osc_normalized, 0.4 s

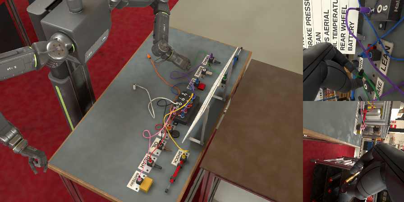R 156 -555 123, 44 -55 -71, 78 62 0, 12, tips 13 22 105, 13 57 105, 6 36 62, -8 34 56, -18 33 50. L 463 281 99, 22 59 -78, -94 33 -1, 1, tips 12 -29 105, 13 -49 106, 5 -37 57, -8 -35 50, -18 -34 46. Base. Camera 900 -896 1381, -31 55 -78, 89 46 -3

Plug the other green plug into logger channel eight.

[0.000, 0.000, 0.000, 0.000, 0.000, 0.000, 0.69, 0.000, 0.000, 0.000, 0.000, 0.000, 0.000, 0.000, 0.000, 0.000, 0.000, 0.000, 0.000, 0.000, 0.000, 0.000, 0.048, -0.167, 0.228, -0.405, 0.128, 0.094, 1.00, 0.006, -0.012, -0.001, 0.000, 0.004, -0.001, 0.000, 0.000, -0.009, 0.000, 0.000, -0.008, -0.001, -0.001, -0.009, 0.000, 0.000, 0.000]
